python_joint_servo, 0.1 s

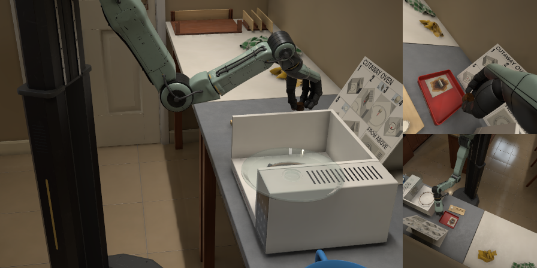R joints -19 21 100 22 -89 -29, 605 278 115, 0 3 -100, 58 81 2, 23, tips 20 35 148, 27 77 150, 5 77 150, -16 72 146. Torso joints 753. Base. Camera 756 -1355 821, -25 85 -45, 96 29 0
arm.servo_j([-0.329, 0.373, 1.741, 0.380, -1.551, -0.508])
arm.gripper.move(0.023)
arm.move_thumb(0.020, 0.035, 0.148)
arm.move_index(0.027, 0.077, 0.150)
arm.move_middle(0.005, 0.077, 0.150)
arm.move_ring(-0.016, 0.072, 0.146)
torso.move(0.753)
base.move(0.000, 0.000, 0.000)

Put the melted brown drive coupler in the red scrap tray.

arm.servo_j([-0.373, 0.344, 1.660, 0.359, -1.440, -0.532])
arm.gripper.move(0.008)
arm.move_thumb(0.020, 0.044, 0.146)
arm.move_index(0.027, 0.073, 0.149)
arm.move_middle(0.005, 0.073, 0.149)
